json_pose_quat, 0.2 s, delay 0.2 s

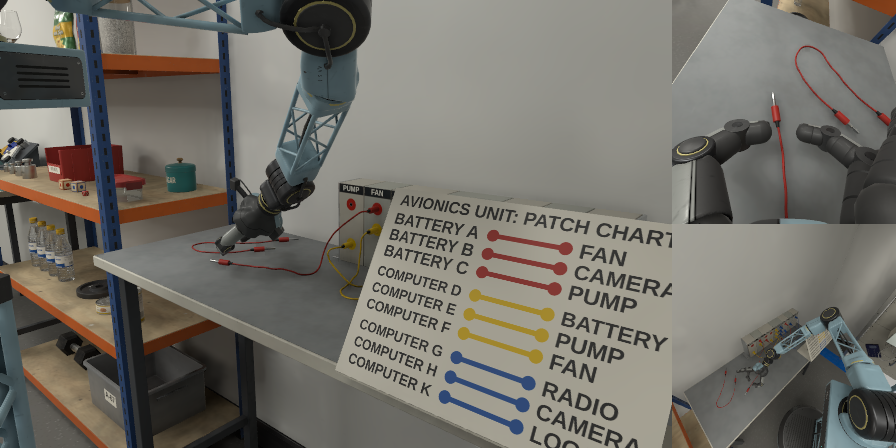R 622 -91 63, 35 68 -64, 94 -30 19, 27, tips 0 -26 158, 30 124 157, 0 24 160, -30 125 157. Base. Camera -469 -713 412, 92 31 -24, 32 -95 -1
{"arm": {"position": [0.622, -0.091, 0.063], "rotation": [0.175, -0.707, -0.566, -0.385], "gripper": 0.027, "thumb": [0.000, -0.026, 0.158], "index": [0.030, 0.124, 0.157], "middle": [0.000, 0.024, 0.160], "ring": [-0.030, 0.125, 0.157]}, "base": [0.000, 0.000, 0.000]}

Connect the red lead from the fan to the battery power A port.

{"arm": {"position": [0.623, -0.087, 0.054], "rotation": [0.187, -0.696, -0.578, -0.382], "index": [0.030, 0.124, 0.158], "ring": [-0.030, 0.124, 0.157]}}
